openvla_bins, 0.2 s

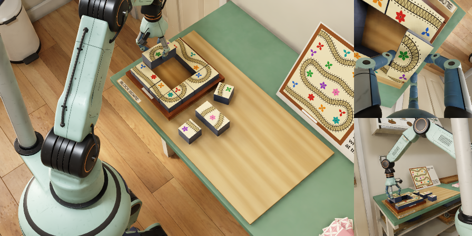R -74 -249 1632, 3 58 82, -62 -63 47, 60, tips 0 -48 147, 27 18 145, -28 18 145. Base. Camera 1345, -7 -53 -85

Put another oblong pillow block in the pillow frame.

128 128 129 128 128 128 80 128 128 128 128 128 128 128 128 128 128 128 128
